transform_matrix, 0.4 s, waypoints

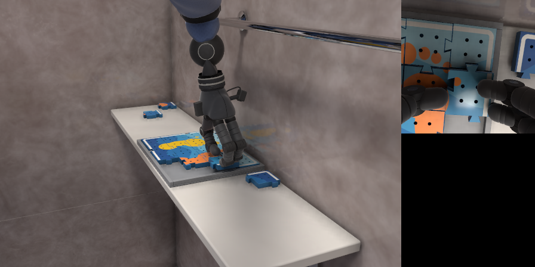R 780 -276 30, 14 -6 -99, 3 -100 7, 38, tips 0 -34 159, 15 19 157, -15 34 160. Base. Camera 393 -1073 403, 36 87 -33, 92 -38 0
matrix: 0.990 0.035 0.137 0.780 0.044 -0.997 -0.063 -0.276 0.134 0.068 -0.989 0.030; gripper: 0.038; thumb: 0.000 -0.034 0.159; index: 0.015 0.019 0.157; middle: -0.015 0.034 0.160
base: 0.000 0.000 0.000

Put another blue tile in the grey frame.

matrix: 0.990 0.035 0.137 0.781 0.044 -0.997 -0.063 -0.276 0.134 0.069 -0.989 0.024; gripper: 0.023; thumb: 0.000 -0.026 0.156; index: 0.015 0.020 0.157; middle: -0.015 0.023 0.156
